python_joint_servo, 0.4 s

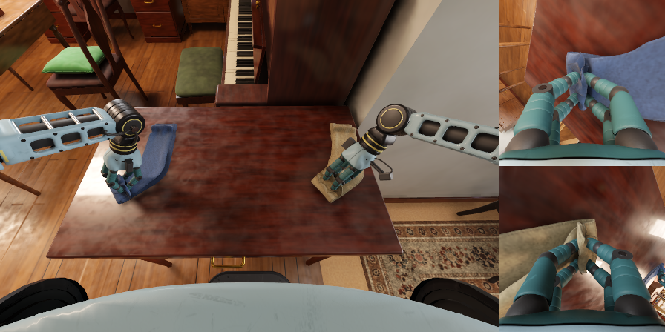R joints 84 64 -109 96 116 -67 -99, 408 -248 162, -25 42 -87, -43 76 49, 0, tips 19 -4 132, 19 12 133, -19 9 133, -19 -6 133. L joints 85 57 -110 97 -101 95 -9, 400 372 162, -30 38 -87, 54 -69 -49, 1, tips 18 7 131, 19 -10 133, -19 -10 133, -19 7 132. Torso joints 688. Base. Head 0 58. Camera 123 -1 702, 53 0 -85, 0 -100 0
right.servo_j([1.471, 1.115, -1.906, 1.675, 2.027, -1.178, -1.724])
right.gripper.move(0.000)
right.move_thumb(0.019, -0.004, 0.132)
right.move_index(0.019, 0.012, 0.133)
right.move_middle(-0.019, 0.009, 0.133)
right.move_ring(-0.019, -0.006, 0.133)
left.servo_j([1.480, 1.001, -1.918, 1.700, -1.766, 1.661, -0.162])
left.gripper.move(0.001)
left.move_thumb(0.018, 0.007, 0.131)
left.move_index(0.019, -0.010, 0.133)
left.move_middle(-0.019, -0.010, 0.133)
left.move_ring(-0.019, 0.007, 0.132)
torso.move(0.688)
base.move(0.000, 0.000, 0.000)
head.move(0.000, 1.013)

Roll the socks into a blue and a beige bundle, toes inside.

right.servo_j([1.457, 1.110, -1.901, 1.647, 2.048, -1.184, -1.760])
right.move_thumb(0.019, 0.023, 0.114)
right.move_index(0.019, -0.030, 0.104)
right.move_middle(-0.019, -0.029, 0.104)
right.move_ring(-0.019, 0.031, 0.103)
left.servo_j([1.474, 0.980, -1.921, 1.688, -1.768, 1.665, -0.155])
left.gripper.move(0.000)
left.move_thumb(0.018, -0.019, 0.115)
left.move_index(0.019, 0.031, 0.103)
left.move_middle(-0.019, 0.030, 0.103)
left.move_ring(-0.019, -0.030, 0.104)
